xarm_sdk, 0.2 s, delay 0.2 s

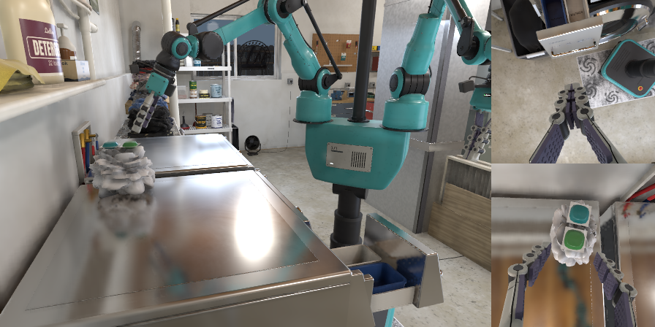R 706 -494 1219, 25 -40 -88, -84 -54 0, 73. L 467 366 1181, 18 -18 -97, -71 -71 0, 0. Camera 1401 271 1385, -83 -48 -28, -50 87 0
right.set_servo_cartesian([706.0, -493.7, 1218.9, 179.9, -28.0, -57.3])
right.set_gripper_position(534)
left.set_servo_cartesian([466.9, 365.9, 1181.4, -180.0, -15.0, -45.1])
left.set_gripper_position(0)

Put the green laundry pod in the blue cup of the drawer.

right.set_servo_cartesian([708.4, -497.9, 1212.4, 179.9, -28.0, -57.3])
right.set_gripper_position(556)
left.set_servo_cartesian([466.7, 366.0, 1181.4, -180.0, -15.0, -45.1])
